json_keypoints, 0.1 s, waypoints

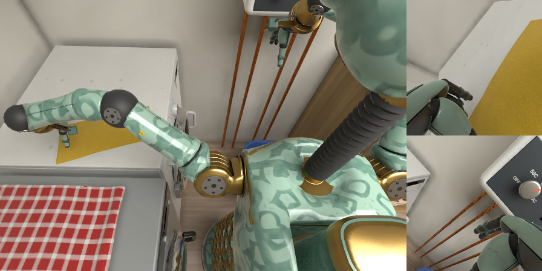R 396 18 1092, 0 0 -100, 100 0 0, 81, tips 13 -10 103, 18 89 104, 3 90 105. L 246 606 916, -2 11 -99, -98 -19 0, 60, tips 13 11 103, 13 -88 104, 5 -36 62. Camera -115 217 1439, 56 -1 -83, 1 -100 2
{"right": {"points": [395.8, 17.9, 1211.5, 345.2, 17.8, 1091.6, 445.8, 17.8, 1091.4], "thumb": [12.6, -10.3, 103.3], "index": [17.8, 89.0, 104.3], "middle": [3.4, 89.6, 105.3]}, "left": {"points": [248.0, 592.8, 1035.1, 206.2, 598.0, 915.8, 285.1, 613.4, 915.9], "thumb": [12.7, 10.8, 103.1], "index": [12.9, -88.1, 104.1], "middle": [5.3, -36.3, 61.9]}}

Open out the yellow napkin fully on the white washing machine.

{"right": {"points": [395.4, 18.0, 1211.6, 345.0, 18.1, 1091.6, 445.6, 18.1, 1091.5]}, "left": {"points": [275.3, 556.2, 1031.7, 236.6, 572.4, 912.3, 316.8, 565.2, 912.5], "thumb": [13.0, 10.7, 103.6], "index": [12.5, -88.3, 104.0], "middle": [5.4, -36.3, 62.0]}}
